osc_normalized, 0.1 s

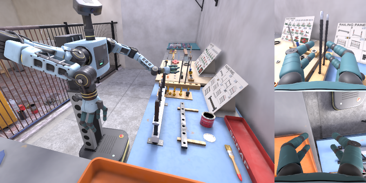R 272 -458 222, 0 0 -100, 18 98 0, 59, tips 19 -38 131, 19 37 131, -19 37 131, -19 -37 131. L 665 404 200, 93 37 1, 37 -93 -1, 29, tips 19 23 131, 19 -23 131, -19 -23 132, -19 23 131. Base. Camera 557 -865 618, -20 86 -47, 98 21 -3

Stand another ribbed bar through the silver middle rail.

[0.000, 0.000, 0.000, 0.000, 0.000, 0.000, -0.06, 0.000, 0.000, 0.000, 0.000, 0.000, 0.000, 0.000, 0.000, 0.000, 0.000, 0.000, 0.000, 0.052, 0.013, -0.003, 0.010, 0.011, 0.002, 0.47, 0.000, 0.000, 0.000, 0.000, 0.000, 0.000, 0.000, 0.000, 0.000, 0.000, 0.000, 0.000, 0.000, 0.000, 0.000]
